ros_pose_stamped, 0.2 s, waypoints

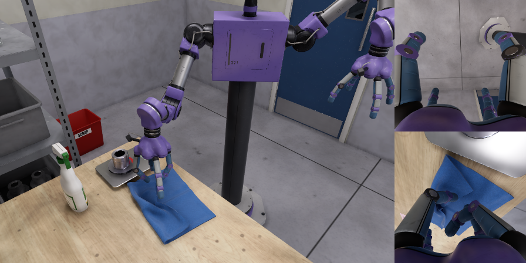R 662 -386 54, 22 -3 -98, -35 93 -10, 28, tips 0 -21 176, -25 0 113, 0 27 179, -140 0 160. L 444 406 300, 0 0 -100, 0 -100 0, 195, tips 0 110 179, 110 0 179, 0 -110 179, -110 0 179. Camera 1447 -177 816, -82 -4 -57, -5 100 0
right_pose: {position: {x: 0.6622, y: -0.3858, z: 0.0542}, orientation: {x: -0.185, y: 0.977, z: -0.033, w: 0.106}}
right_gripper: {position: 0.0282}
right_thumb: {thumb_x: 0.0000, thumb_y: -0.0212, thumb_z: 0.1760}
right_index: {index_x: -0.0253, index_y: 0.0000, index_z: 0.1130}
right_middle: {middle_x: -0.0003, middle_y: 0.0266, middle_z: 0.1787}
right_ring: {ring_x: -0.1404, ring_y: 0.0000, ring_z: 0.1605}
left_pose: {position: {x: 0.4441, y: 0.4055, z: 0.2996}, orientation: {x: 1.000, y: 0.000, z: 0.001, w: 0.001}}
left_gripper: {position: 0.1954}
left_thumb: {thumb_x: 0.0000, thumb_y: 0.1098, thumb_z: 0.1788}
left_index: {index_x: 0.1099, index_y: 0.0000, index_z: 0.1788}
left_middle: {middle_x: 0.0000, middle_y: -0.1099, middle_z: 0.1788}
left_ring: {ring_x: -0.1099, ring_y: 0.0000, ring_z: 0.1788}

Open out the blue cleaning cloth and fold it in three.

right_pose: {position: {x: 0.6558, y: -0.3978, z: 0.0350}, orientation: {x: -0.167, y: 0.983, z: -0.014, w: 0.078}}
right_thumb: {thumb_x: 0.0000, thumb_y: -0.0216, thumb_z: 0.1766}
right_index: {index_x: -0.0254, index_y: 0.0000, index_z: 0.1128}
right_middle: {middle_x: -0.0003, middle_y: 0.0269, middle_z: 0.1788}
left_pose: {position: {x: 0.4438, y: 0.4056, z: 0.2994}, orientation: {x: 1.000, y: 0.000, z: 0.000, w: 0.000}}
